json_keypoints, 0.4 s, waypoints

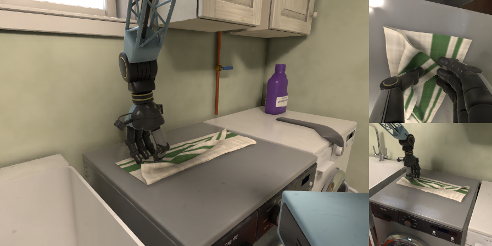R 511 504 30, 10 -7 -99, 62 78 1, 30, tips 0 -28 176, 30 25 178, 0 25 178, -30 26 178. Camera -134 364 326, 96 5 -28, 5 -100 0
{"arm": {"points": [499.0, 511.8, 149.1, 495.6, 484.3, 29.7, 526.9, 523.4, 30.3], "thumb": [0.0, -28.0, 175.7], "index": [30.3, 25.5, 178.2], "middle": [0.0, 25.5, 177.8], "ring": [-30.3, 25.6, 178.2]}}

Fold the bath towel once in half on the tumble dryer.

{"arm": {"points": [499.2, 512.6, 147.3, 496.7, 486.0, 27.9, 526.3, 523.0, 28.4], "thumb": [0.0, -24.7, 177.2], "index": [30.3, 25.7, 178.4], "middle": [0.0, 23.9, 178.9], "ring": [-30.3, 25.9, 178.4]}}
